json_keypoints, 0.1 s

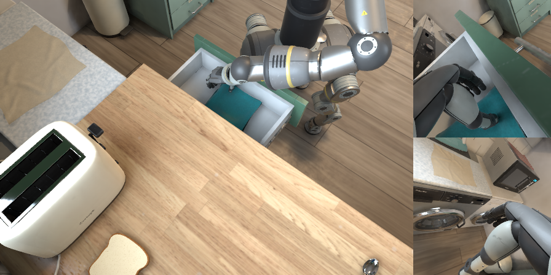R 550 23 1115, 1 0 -100, 100 0 1, 81, tips 13 -10 103, 18 89 104, 3 89 105, -11 90 102, -24 88 86. L 397 340 786, -8 0 -100, -70 71 6, 43, tips 12 -11 104, 18 -67 105, 4 -67 105, -11 -67 102, -23 -69 92. Camera 481 965 1696, -1 -43 -90, -99 9 -4
{"right": {"points": [549.4, 22.5, 1234.8, 499.7, 22.6, 1114.5, 600.3, 22.6, 1115.1], "thumb": [12.5, -10.3, 103.3], "index": [17.7, 89.0, 104.3], "middle": [3.3, 89.5, 105.3], "ring": [-10.5, 89.9, 102.2], "little": [-23.7, 87.8, 85.8]}, "left": {"points": [407.1, 340.2, 906.0, 374.9, 362.7, 788.3, 419.3, 317.9, 784.5], "thumb": [12.4, -11.3, 104.5], "index": [17.6, -66.8, 105.3], "middle": [3.6, -67.3, 105.0], "ring": [-10.8, -67.4, 102.1], "little": [-22.8, -69.2, 92.0]}}

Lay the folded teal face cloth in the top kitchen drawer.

{"right": {"points": [549.6, 22.5, 1234.7, 499.9, 22.7, 1114.4, 600.5, 22.6, 1114.9]}, "left": {"points": [404.8, 340.5, 904.0, 374.8, 362.1, 786.2, 415.5, 321.0, 782.6], "thumb": [13.4, -17.3, 104.5], "index": [17.6, -63.8, 105.3], "middle": [3.6, -66.3, 105.0], "ring": [-10.8, -61.4, 102.1], "little": [-22.8, -64.2, 92.0]}}
